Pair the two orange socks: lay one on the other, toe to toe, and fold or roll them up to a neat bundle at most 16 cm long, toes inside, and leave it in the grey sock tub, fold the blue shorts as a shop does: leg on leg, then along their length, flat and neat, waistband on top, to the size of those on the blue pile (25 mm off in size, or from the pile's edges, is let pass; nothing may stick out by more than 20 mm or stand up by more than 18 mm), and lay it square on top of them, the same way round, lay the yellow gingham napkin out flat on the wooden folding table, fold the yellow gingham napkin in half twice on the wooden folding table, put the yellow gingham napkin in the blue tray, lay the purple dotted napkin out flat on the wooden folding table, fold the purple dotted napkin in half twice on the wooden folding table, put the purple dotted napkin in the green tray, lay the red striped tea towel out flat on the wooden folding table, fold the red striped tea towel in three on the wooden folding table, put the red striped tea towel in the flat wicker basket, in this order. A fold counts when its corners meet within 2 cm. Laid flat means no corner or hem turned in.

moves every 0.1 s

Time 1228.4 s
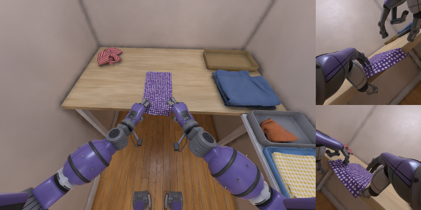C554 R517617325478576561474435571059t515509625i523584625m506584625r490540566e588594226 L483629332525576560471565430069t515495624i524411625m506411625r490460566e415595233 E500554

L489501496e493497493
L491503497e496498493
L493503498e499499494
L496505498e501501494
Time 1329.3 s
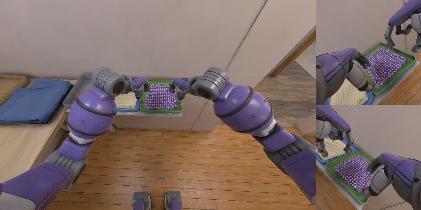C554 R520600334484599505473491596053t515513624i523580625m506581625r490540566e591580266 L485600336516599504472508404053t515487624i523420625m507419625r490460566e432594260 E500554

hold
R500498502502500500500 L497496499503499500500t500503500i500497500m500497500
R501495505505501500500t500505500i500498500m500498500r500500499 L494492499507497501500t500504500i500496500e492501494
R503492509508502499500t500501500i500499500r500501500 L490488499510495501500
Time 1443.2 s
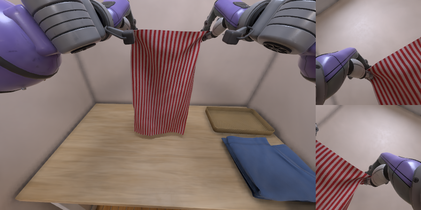C535 R538506355482557580488418556000t514540625i525547624m508548626r490543556e612525269 L480505354514557581490582443000t515459626i525450626m509448627r490457556e402523280 E500535

hold
hold
hold
hold
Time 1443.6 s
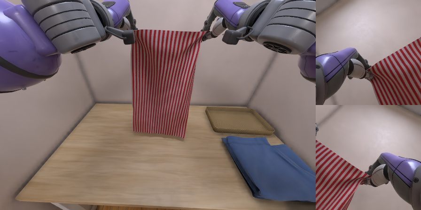C535 R538506355482557580488418556000t514540625i525547624m508548626r490543556e612525269 L480505354514557581490582443000t515459626i525450626m509448627r490457556e402523280 E500535

hold
hold
hold
hold
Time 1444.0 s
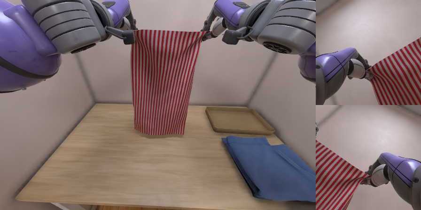C535 R538506355482557580488418556000t514540625i525547624m508548626r490543556e612525269 L480505354514557581490582443000t515459626i525450626m509448627r490457556e402523280 E500535

hold
hold
hold
hold
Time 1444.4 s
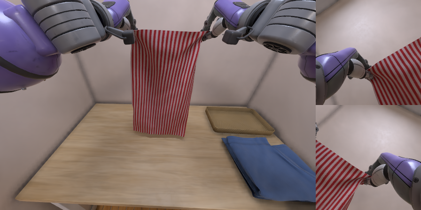C535 R538506355482557580488418556000t514540625i525547624m508548626r490543556e612525269 L480505354514557581490582443000t515459626i525450625m509448627r490457556e402523280 E500535

hold
hold
hold
hold
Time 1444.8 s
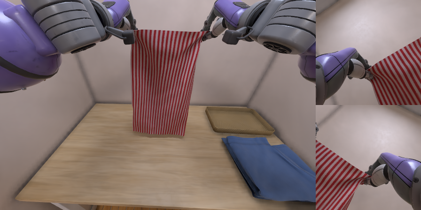C535 R538506355482557580488418556000t514540625i525547624m508548626r490543556e612525269 L480505354514557581490582443000t515459626i525450626m509448627r490457556e402523280 E500535

hold
B497500500
B488499500
B476498500
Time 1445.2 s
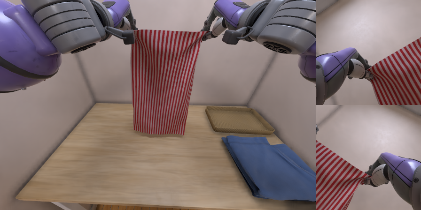C535 R538506355482558580488418556000t514540625i525547624m508548626r490543556e612525268 L480506354514558581490582443000t515459626i525450626m509448627r490457556e402523279 E500535

B464497500
B454496501
B445495501
B440495500
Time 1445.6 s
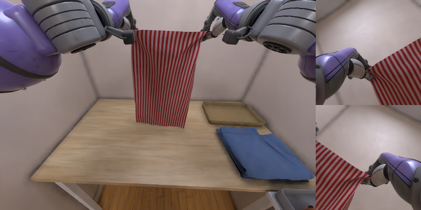C535 R538506355482557580488418556000t514540625i525547624m508548626r490543556e612525269 L480505354514557581490582444000t515459626i525450626m509448627r490457556e402523280 E500535

B435494500
B435494500
B436494500
B439495500
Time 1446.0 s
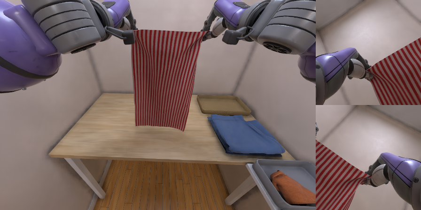C535 R538505355482557580488418556000t514540625i525547624m508548626r490543556e612525269 L480505354514557581490582444000t515459626i525450626m509448627r490457556e402523281 E500535

B443495501
B452496501
B460497500
B470498500
